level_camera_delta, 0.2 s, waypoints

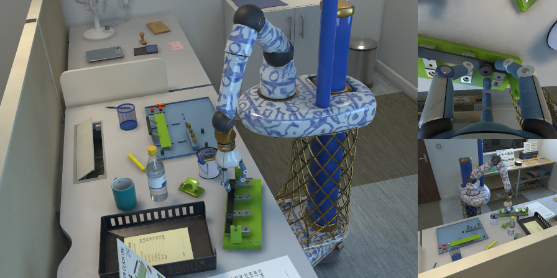R 12 1033 1321, 6 100 -1, 37 -1 93, 35, tips 0 -27 146, 22 12 146, -23 13 146. Base. Camera 1106, -3 54 84, 100 6 0

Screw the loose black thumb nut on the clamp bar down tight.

R499500499500452500501t500499500i502501500m500501501 B500500500
